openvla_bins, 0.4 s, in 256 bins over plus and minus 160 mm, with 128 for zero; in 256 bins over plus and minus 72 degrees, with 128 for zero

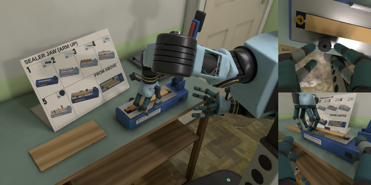R 234 37 1048, -98 -13 13, 19 -60 77, 112, tips 19 -66 131, 19 66 131, -19 66 131, -19 -66 131. L 32 60 1012, -4 79 61, 64 -45 62, 33, tips 19 24 131, 19 -25 131, -19 -24 131, -19 24 131. Base. Camera 757, 4 -79 -62

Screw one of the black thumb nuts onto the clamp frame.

128 128 128 128 128 128 255 128 128 128 128 128 128 128 128 128 128 128 128 131 122 135 130 77 89 74 128 128 128 128 128 128 128 128 128 128 128 128 128 128 128
